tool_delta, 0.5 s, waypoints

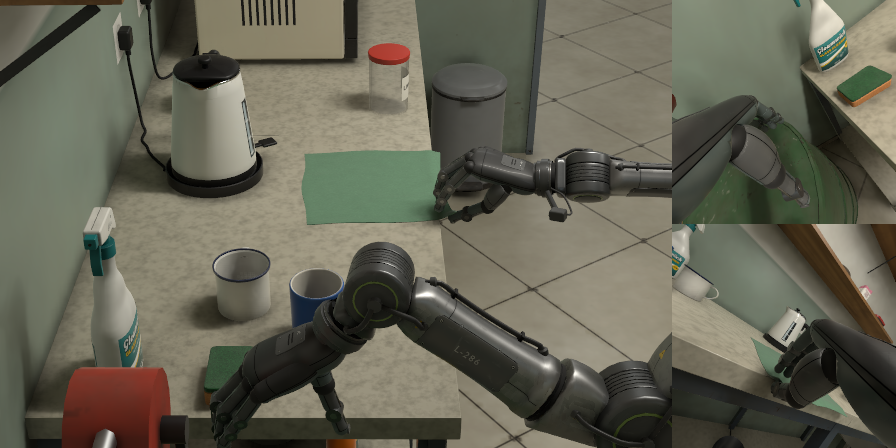R 177 1010 1665, -67 72 18, -70 -69 18, 15, tips 18 32 148, 25 64 150, 5 66 149, -15 63 145, -33 65 131. L -76 919 1015, 0 100 0, 100 0 -2, 114, tips 18 13 147, 25 -124 148, 5 -124 149, -15 -125 145, -33 -123 122. Camera 1932, -1 53 85, 100 2 0

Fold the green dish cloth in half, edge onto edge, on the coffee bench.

R507546487510503497486t500512500i500493499m500492500r500495500l500495499 L500500500500500500500
